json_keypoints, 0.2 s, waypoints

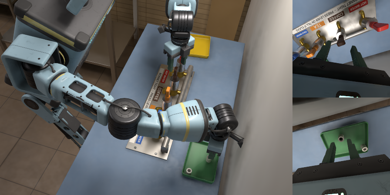R 673 -246 78, 1 0 -100, -7 -100 0, 33. L 475 24 212, 0 0 -100, 63 78 0, 56. Base. Camera 573 -822 1033, -16 61 -77, 97 26 0
{"right": {"points": [671.7, -246.6, 197.9, 674.2, -220.0, 78.0, 670.8, -272.8, 77.9]}, "left": {"points": [475.3, 24.0, 331.8, 498.9, 53.5, 211.7, 451.0, -5.6, 211.9]}, "base": [0.0, 0.0, 0.000]}

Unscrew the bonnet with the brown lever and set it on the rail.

{"right": {"points": [672.0, -244.9, 171.8, 673.2, -218.7, 51.7, 670.1, -271.5, 51.8]}, "left": {"points": [474.3, 23.7, 301.6, 500.0, 51.4, 181.5, 447.8, -3.9, 181.7]}}
